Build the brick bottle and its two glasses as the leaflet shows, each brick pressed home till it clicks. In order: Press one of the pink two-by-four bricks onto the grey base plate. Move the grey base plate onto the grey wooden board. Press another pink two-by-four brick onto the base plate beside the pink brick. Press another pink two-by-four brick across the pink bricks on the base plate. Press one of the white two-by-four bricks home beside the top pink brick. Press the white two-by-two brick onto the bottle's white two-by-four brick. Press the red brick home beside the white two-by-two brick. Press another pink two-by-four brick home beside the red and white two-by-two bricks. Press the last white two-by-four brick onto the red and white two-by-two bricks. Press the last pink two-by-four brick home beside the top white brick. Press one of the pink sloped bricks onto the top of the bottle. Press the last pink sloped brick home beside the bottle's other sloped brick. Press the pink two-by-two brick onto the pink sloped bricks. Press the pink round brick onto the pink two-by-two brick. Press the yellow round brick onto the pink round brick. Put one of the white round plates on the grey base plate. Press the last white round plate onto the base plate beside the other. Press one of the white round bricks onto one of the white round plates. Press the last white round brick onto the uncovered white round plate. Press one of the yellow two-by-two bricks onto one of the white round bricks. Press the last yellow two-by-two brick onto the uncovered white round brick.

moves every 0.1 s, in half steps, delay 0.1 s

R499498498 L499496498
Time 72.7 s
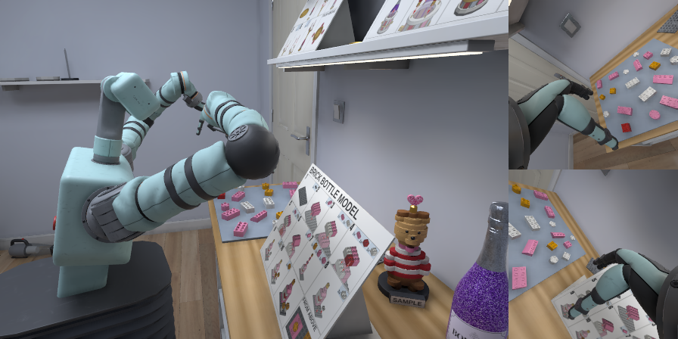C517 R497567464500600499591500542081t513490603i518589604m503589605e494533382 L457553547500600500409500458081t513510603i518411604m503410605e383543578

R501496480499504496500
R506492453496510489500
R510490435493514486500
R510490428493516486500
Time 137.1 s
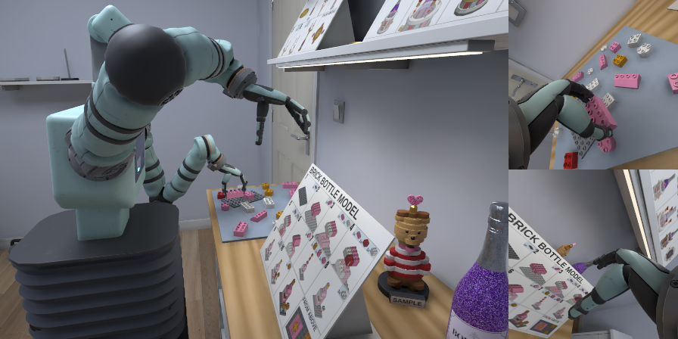C517 R511532414521595476597476493081t513490603i518589604m503589605e464499353 L479604527500600500406500467054t513495604i518429605m503428606e408612540

L515492535498534501500
L514494533497534499500
L512494534499532498500
L510492535500532500500
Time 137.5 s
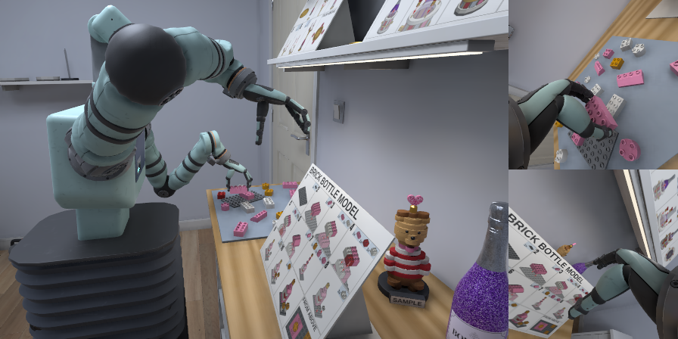C517 R511532414521595476597476492081t513490603i518589604m503589605e464499353 L482603534500600499400500492054t513495604i518429605m503428606e406606555

L512494534500532500500
L513498536499534498500
L513500536499534498500
L512498534500532500500e506488517
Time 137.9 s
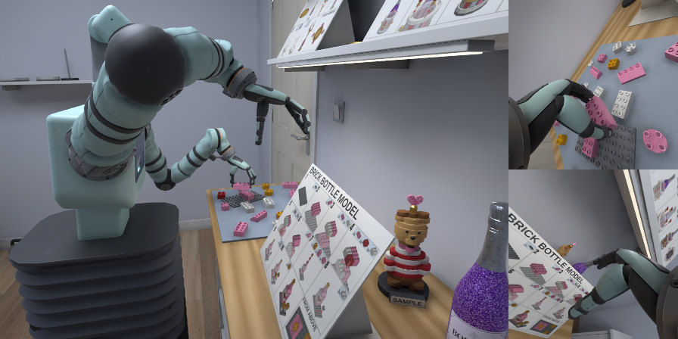C517 R511532414521595476597476492081t513490603i518589604m503589605e464499353 L485603542500600499402500518054t513495604i518429605m503428606e405602562

L512498534500532500500
L512498532499532498500
L512498532499532498500
L510498535500534500500
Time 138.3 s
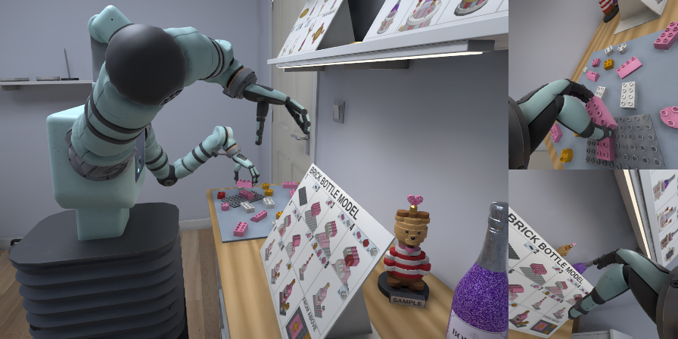C517 R511532414521595476597476492081t513490603i518589604m503589605e464499353 L489603549500600498409501541054t513495604i518429605m503428606e407599566

L510500535500534500500e522484513
L512502534500532500500
L513502531500532500500
L512502532500532500500
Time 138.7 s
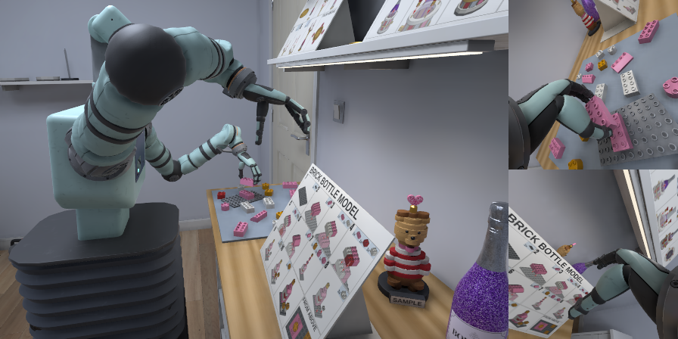C517 R511532414521595476597476493081t513490603i518589604m503589605e464499353 L492604557499600498423501563054t513495604i518429605m503428606e412595569

L510510533500530500500
L513522536500524500500
L511530530502516499500
L505534515502508499500e513512483
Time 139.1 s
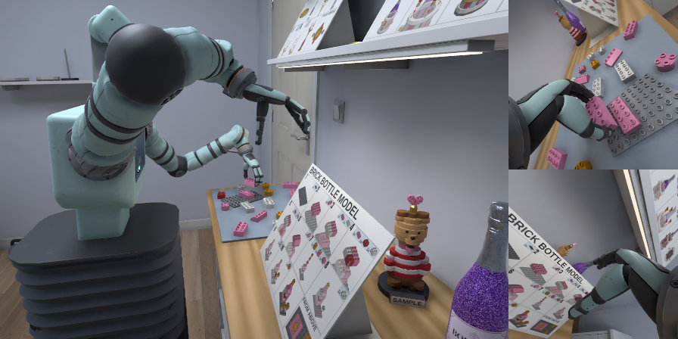C517 R511532414521595476597476493081t513490603i518589604m503589605e464499353 L494609564499600498436501577054t513495604i518429605m503428606e417592570

L501526502
L497512499
hold
hold
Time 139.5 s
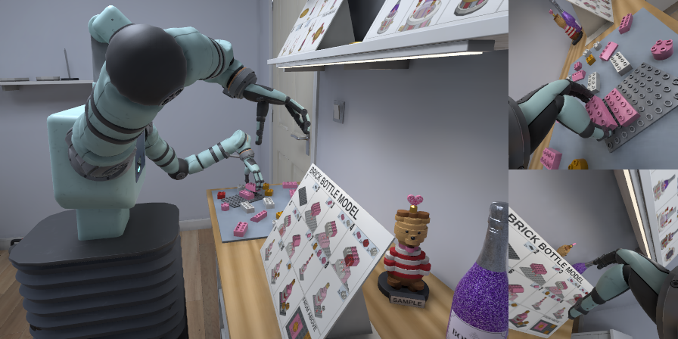C517 R510532414521595476597476492081t513490603i518589604m503589605e464499353 L495613565499600498437501577054t513495604i518429605m503428606e417594568

hold
hold
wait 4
L499502496502504495500
L497508492505508490500
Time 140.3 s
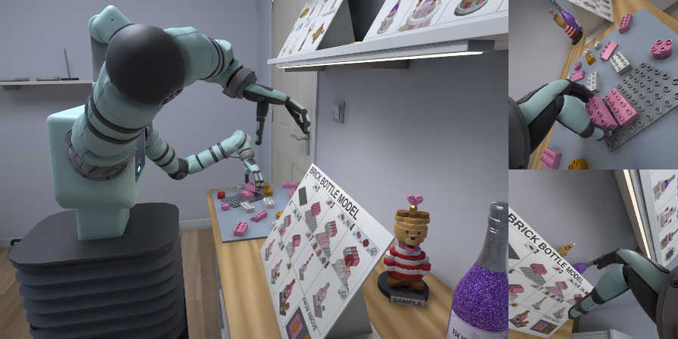C517 R510532414521595476597476492081t513490603i518589604m503589605e464499353 L495614565500600499438501578054t513495604i518429605m503428606e417595567

L495512493504506492500
L497512497
L497512499
L497510499
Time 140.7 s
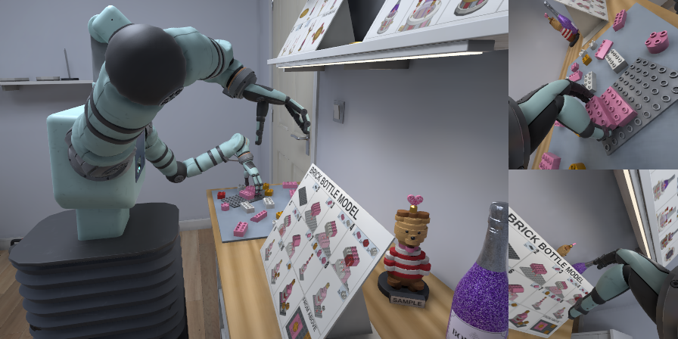C517 R510532414521595476597476492081t513490603i518589604m503589605e464499353 L494617564503600500440502580054t513495604i518429605m503428606e416597565

hold
hold
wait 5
L497498499
L496498499502500499500
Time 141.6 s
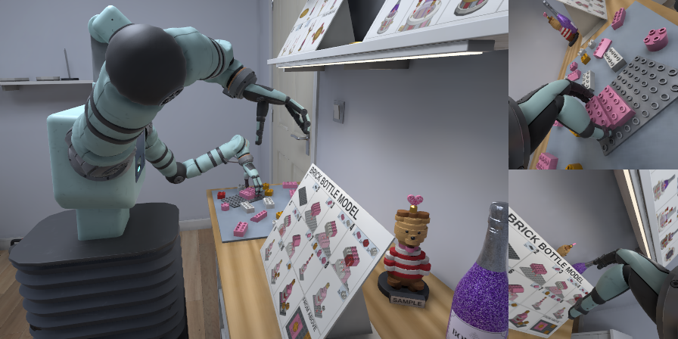C517 R510532414521595476597476492081t513490603i518589604m503589605e464499353 L494618564503600501440502580054t513495604i518429605m503428606e415597565

L496496501504500499500
L496498501
hold
L497502499
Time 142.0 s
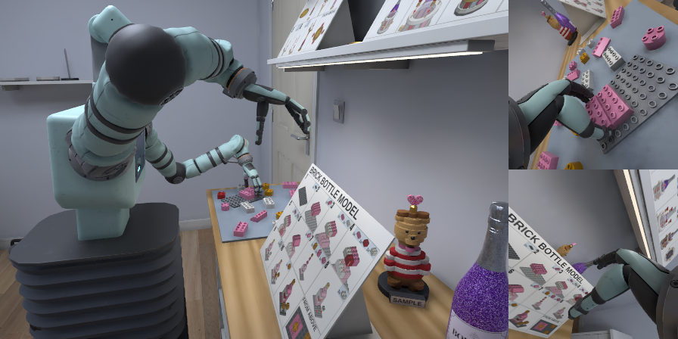C517 R510532414521595476597476492081t513490603i518589604m503589605e464499353 L494618564504600502440501580054t513495604i518429605m503428606e415598565

L499502498
L499504498i500502500
L498506501
L498504501
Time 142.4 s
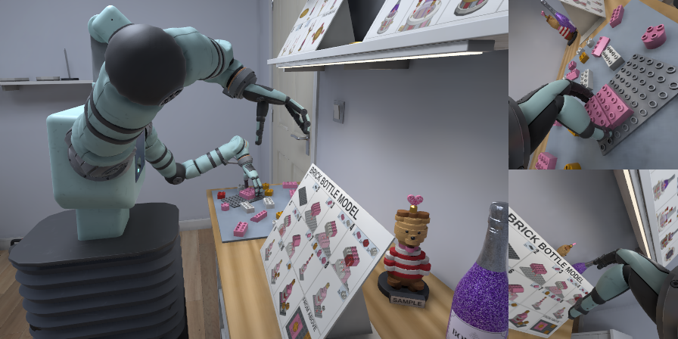C517 R510532414521595476597476492081t513490603i518589604m503589605e464499353 L494620564504600502440501580057t513496604i518427605m503427605e415598564

hold
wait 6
L498498501t500498500i500501500m500501500
L498496501t500499501i500499501m500499500
L498488501t500504501i500495501m500495500
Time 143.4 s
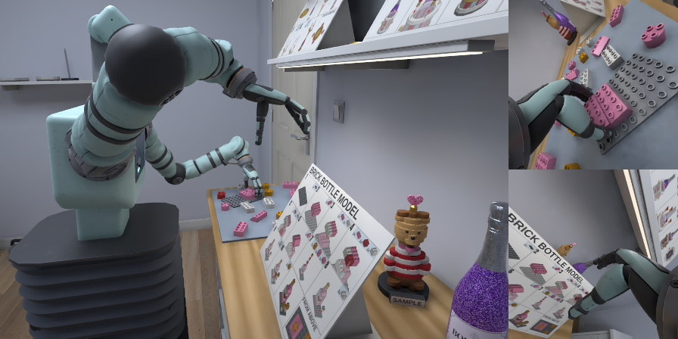C517 R511532414521595476597476492081t513490603i518589604m503589605e464499353 L494620564504600502440501580058t513497604i518426605m503426606e415598564

L498482501t500507500i500492500m500492500
L498476501
L497476499497500503500e511490507
L499480498498500505500
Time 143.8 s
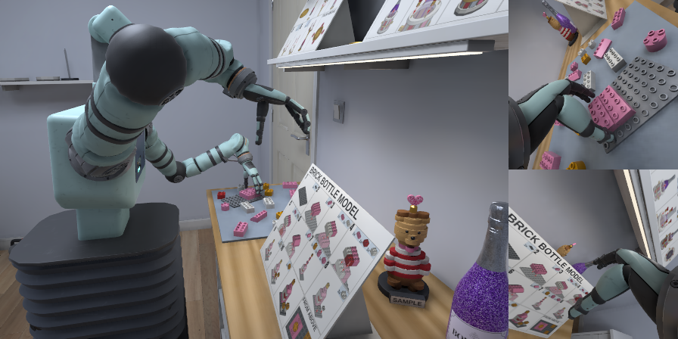C517 R510532414521595476597476492081t513490603i518589604m503589605e464499353 L494616564503600501440501580072t513503604i518418606m503418606e415596566

L500484500498500505500
L498490501
L497494499
hold
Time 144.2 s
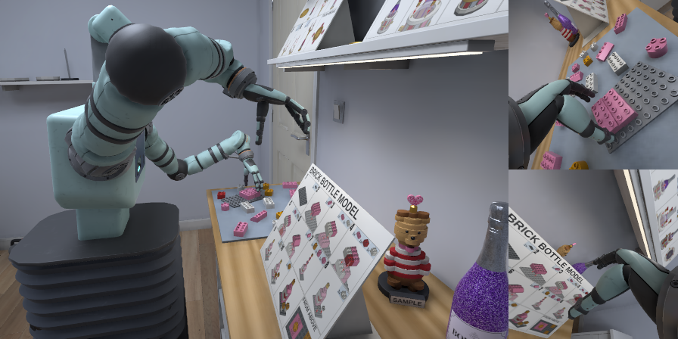C517 R510532414521595476597476492081t513490603i518589604m503589605e464499353 L494614564500600500440500580073t513503604i518418605m503418606e416595567

hold
Lt500497500i500502500m500502500
Lt500491500i500508500m500508500
Lt500487500i500511500m500511500
Lt500488500i500511500m500511500
Lt500488500i500511500m500512500
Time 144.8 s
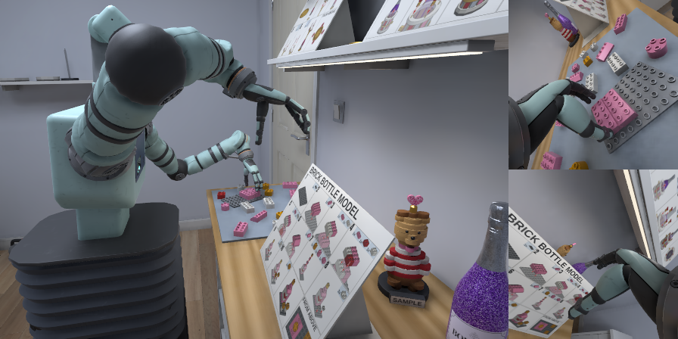C517 R510532414521595476597476492081t513490603i518589604m503589605e464499353 L494614564500600500440500580054t513494604i518427606m503427606e416595567

Lt500489500i500511500m500512500
Lt500490500i500512500m500513500
Lt500492500i500506500m500506500
Lt500497500i500505500m500505500
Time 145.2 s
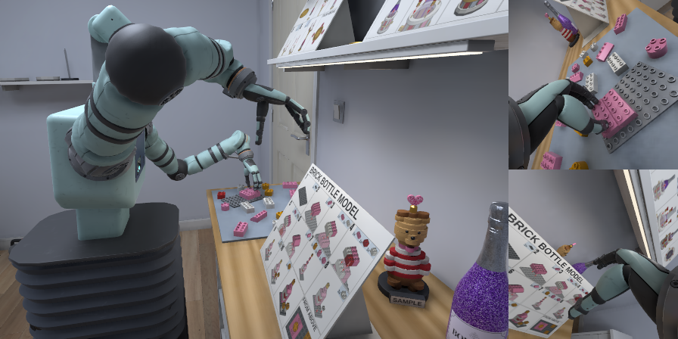C517 R510532414521595476597476492081t513490603i518589604m503589605e464499353 L494614564500600500440500580027t513481605i518441606m503441606e416595567

Lt500497500
Lt501495499i500506499m500504499
Lt500499500i500501500m500501500
hold
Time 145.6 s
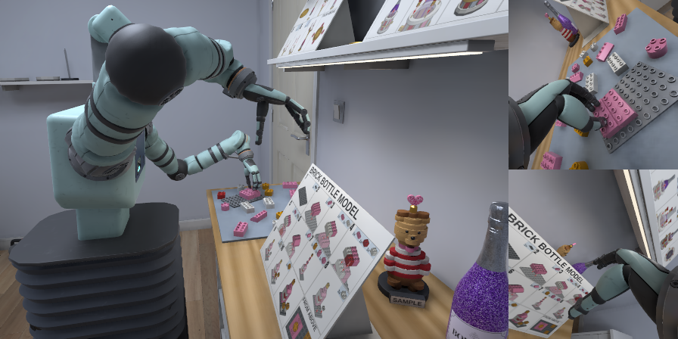C517 R510532414521595476597476492081t513490603i518589604m503589605e464499353 L494614564500600500440500580018t513476604i518446605m503445605e416595567

Lt500501500m500499500
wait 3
L498500501
L500504500
L499506498
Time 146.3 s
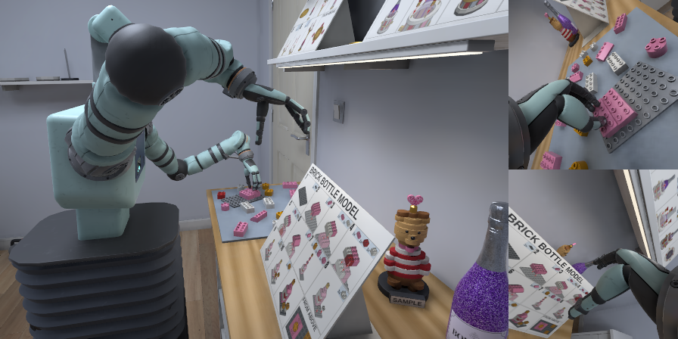C517 R510532414521595476597476492081t513490603i518589604m503589605e464499353 L494615564500600500440500580020t513477604i518445606m503444605e416595567

L497508499
L498508501
L498512501501500502500
L498516501i500499500
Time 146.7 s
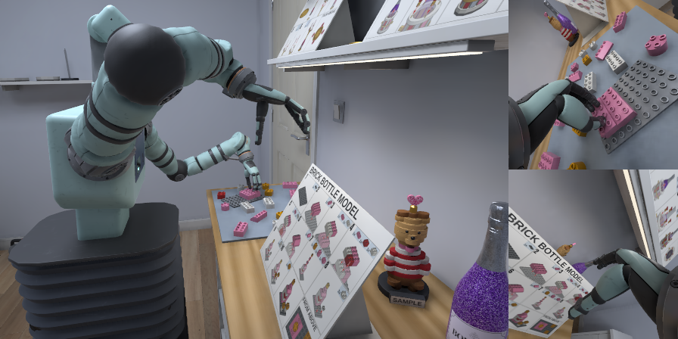C517 R510532414521595476597476492081t513490603i518589604m503589605e464499353 L494616564501600500440500580018t512476604i518446605m503446605e417596567

L498518501
L498518501
L498518501
hold
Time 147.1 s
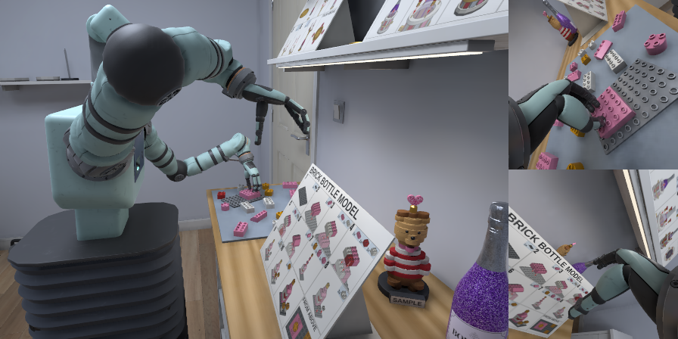C517 R510532414521595476597476492081t513490603i518589604m503589605e464499353 L494617564500600500440500580017t512476604i518447605m503446604e417596566

hold
hold
L499508503
L499498503
L501492502
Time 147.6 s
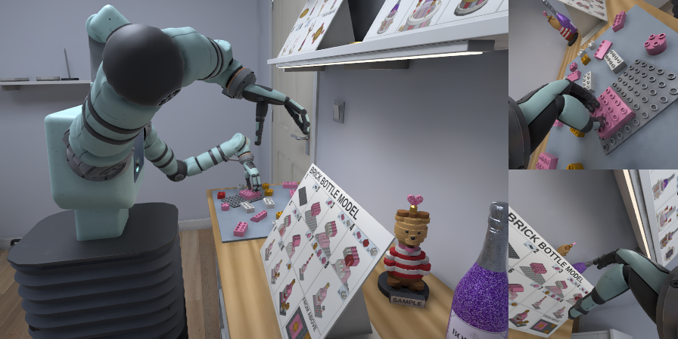C517 R510532414521595476597476492081t513490603i518589604m503589605e464499353 L494616564500600500440500580018t512476604i518446605m503446605e417596567

L498484501
hold
hold
hold
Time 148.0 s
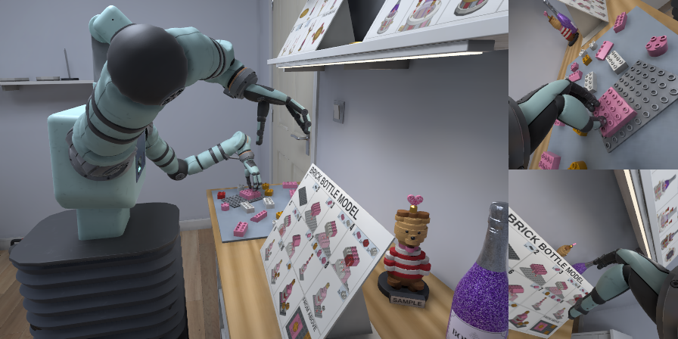C517 R511532414521595476597476492081t513490603i518589604m503589605e464499353 L494615564500600500440499580020t513477604i518444605m503445605e416595568

hold
L499482485t500503500i500497500m500497500
L497468467500498500500t500509500i500491500m500491500e501502497
L492474441500488500500t500514500i500487500m500486500
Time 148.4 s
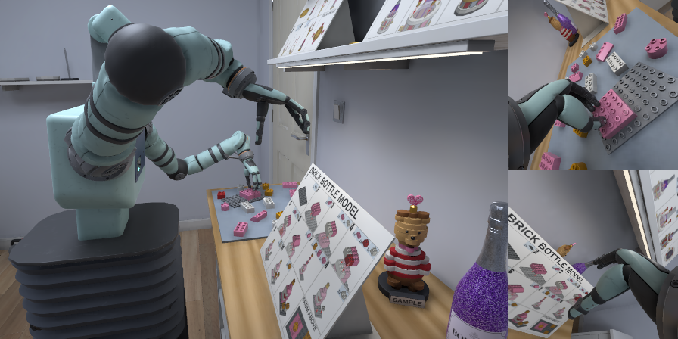C517 R511532414521595476597476492081t513490603i518589604m503589605e464499353 L494612562500600501439499580023t513478604i518443605m503443605e416595568

L488488419500478500500m500489500
L485494410500472500500e481534464
L485498410497472499500
L488500413497474499500
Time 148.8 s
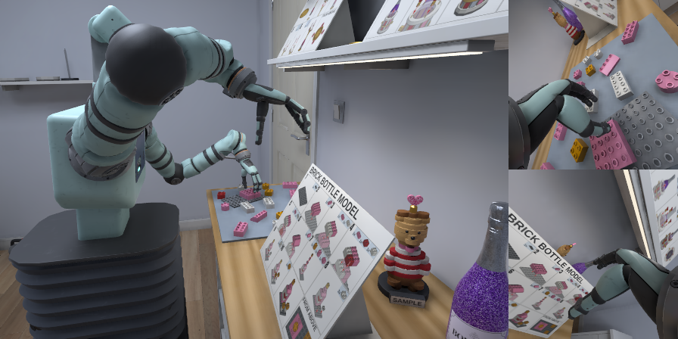C517 R510532414521595476597476492081t513490603i518589604m503589605e464499353 L491610545500600501427499568047t513491604i518431605m503431605e412601561

L489500415498474501500e495528457
L489502415498474501500
L490504412500474500500e499528445
L491504410500472500500
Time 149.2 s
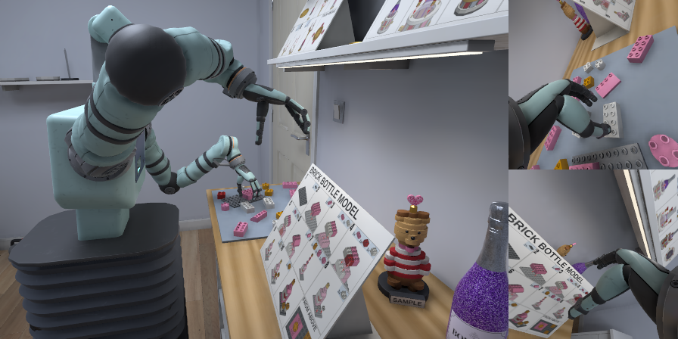C517 R511532414521595476597476492081t513490603i518589604m503589605e464499353 L489611526500600500414499552048t513491604i518431605m503430605e411607551

L488502409500472500500
L487502411500474500500e504522428
L488500413497476499500e507516442
L489498415497480499500e516504469
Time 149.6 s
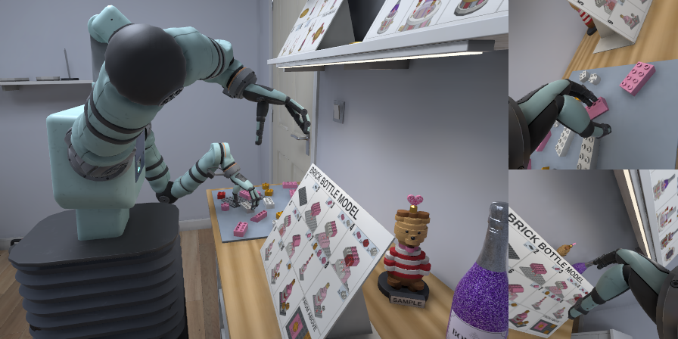C517 R510532414521595476597476492081t513490603i518589604m503589605e464499353 L487612506499600500405499532048t513491604i518431605m503430605e412612537

L490500419500486500500e527496486
L492500435500492500500e526496489
L493498456e519496495
L494498479
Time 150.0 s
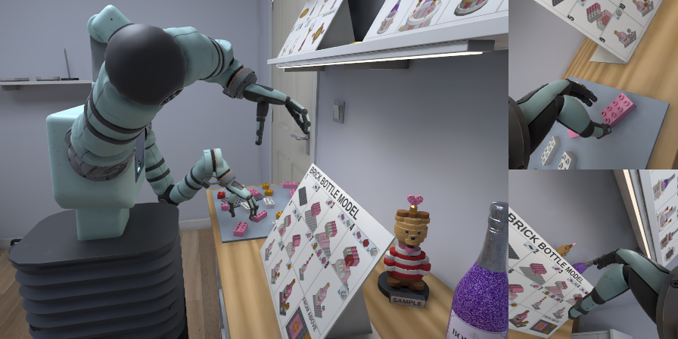C517 R511532414521595476597476492081t513490603i518589604m503589605e464499353 L486613490500600500403500523048t513491604i518431605m503430605e417611534

L496498495
hold
hold
hold
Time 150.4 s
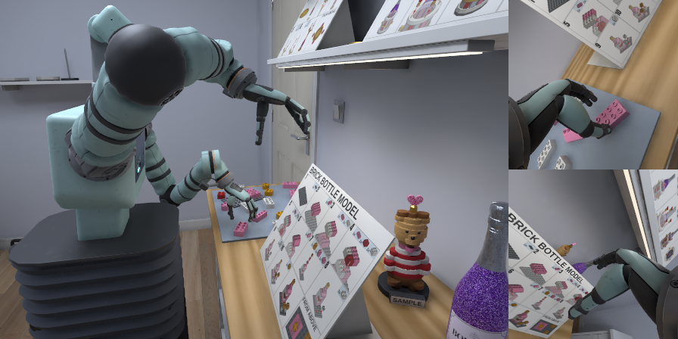C517 R511532414521595476597476492081t513490603i518589604m503589605e464499353 L485613488500600500403500523048t513491604i518431605m503430605e417611534

hold
hold
L499498503
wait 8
L497508499
L494520496
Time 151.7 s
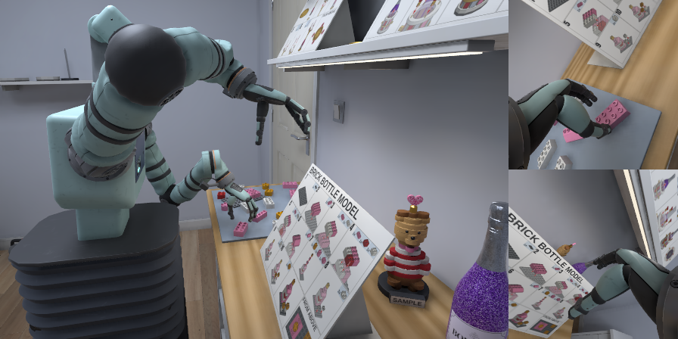C517 R511532414521595476597476492081t513490603i518589604m503589605e464499353 L485614488500600500403500523048t513491604i518431605m503430605e417611535

L494528494
L495530493500502500500
L496524495
L497516497
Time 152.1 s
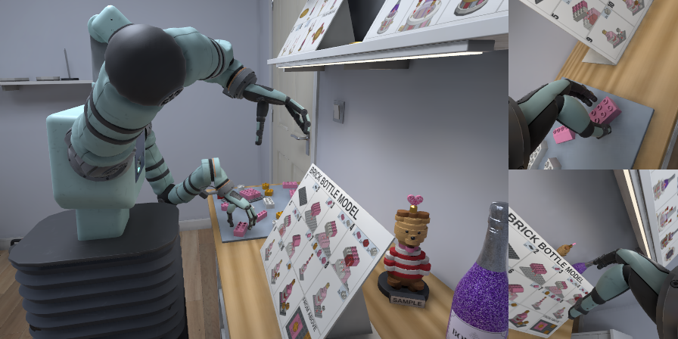C517 R511532414521595476597476492081t513490603i518589604m503589605e464499353 L485620486499600500403499524048t513491604i518431605m503430605e415611537

hold
hold
L496498501
hold
